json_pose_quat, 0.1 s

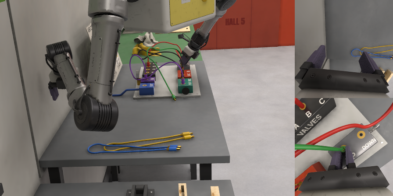R 418 -689 73, 59 4 -81, 7 -100 0, 13. L 308 222 188, 13 -20 -97, -86 -51 -1, 94. Base. Camera -772 1081 665, 60 -72 -35, -78 -62 -6
{"right": {"position": [0.418, -0.689, 0.073], "rotation": [0.009, -0.950, -0.036, -0.309], "gripper": 0.013}, "left": {"position": [0.308, 0.222, 0.188], "rotation": [0.055, 0.861, -0.494, 0.109], "gripper": 0.094}, "base": [0.000, 0.000, 0.000]}

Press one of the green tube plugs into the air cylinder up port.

{"right": {"position": [0.417, -0.687, 0.072], "rotation": [0.015, -0.950, -0.039, -0.308], "gripper": 0.024}, "left": {"position": [0.307, 0.222, 0.188]}}
